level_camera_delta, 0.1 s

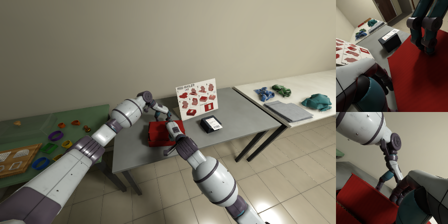R 10 607 471, -14 87 48, -23 -50 83, 56, tips 22 19 153, 29 96 154, 6 96 154. L -41 661 629, 1 100 -4, -98 0 -19, 47, tips 21 -24 153, 29 -92 155, 6 -92 155. Base. Head 0 42. Camera 1517, 0 67 74, 100 0 0

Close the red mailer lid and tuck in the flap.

R501497499487500496499t498501501i501500500 L500500500500500500501t502500500i501501500m500499500 B500500500
